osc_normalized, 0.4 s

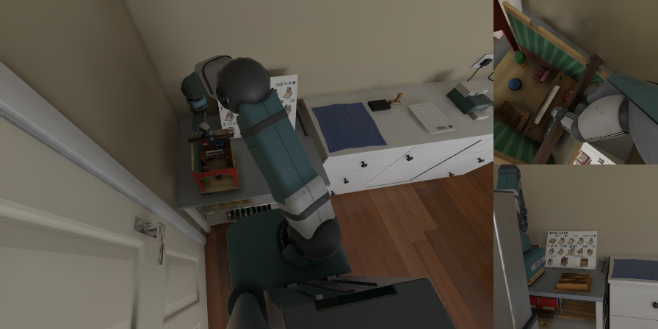R 550 220 982, -11 -59 -80, 16 79 -60, 0, tips 42 50 117, 20 48 122, 5 40 64. Base. Head -10 61. Camera 5 162 1652, 48 -8 -87, -17 -99 0

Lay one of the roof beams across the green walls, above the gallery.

[-0.001, -0.005, -0.045, 0.000, 0.000, 0.000, 1.00, 0.000, 0.000, 0.000, 0.000, 0.000, 0.000, 0.000, 0.000, 0.000, 0.000, 0.000, 0.000, 0.000, 0.000]
